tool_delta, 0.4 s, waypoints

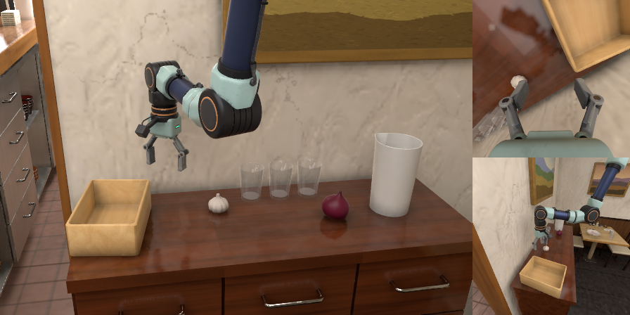R -174 507 1141, -1 100 -1, -91 0 41, 82. Base. Camera 649, 1 39 92, 100 -2 0

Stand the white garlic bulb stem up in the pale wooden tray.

R427386539500499537500 B500500500
